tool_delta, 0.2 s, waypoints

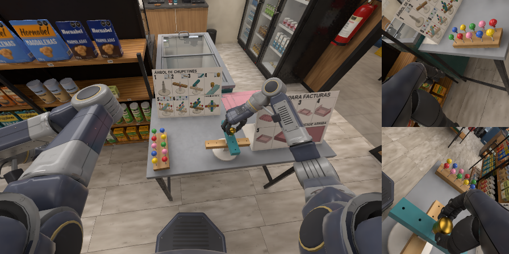R 189 516 377, 0 100 0, -99 0 -17, 20, tips 15 28 124, 24 62 126, 6 63 124, -10 43 56, -22 42 51. L -438 499 226, 0 100 -1, -55 -1 -83, 96, tips 15 12 123, 21 -106 124, 4 -106 125, -13 -107 122, -28 -104 102. Base. Head 0 52. Camera 1521, 0 79 61, 100 0 0

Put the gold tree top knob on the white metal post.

R499500503500501500485t503521494i498487496m500493498r500500500l501500500 L500500500500500499500t500500500 B500500500
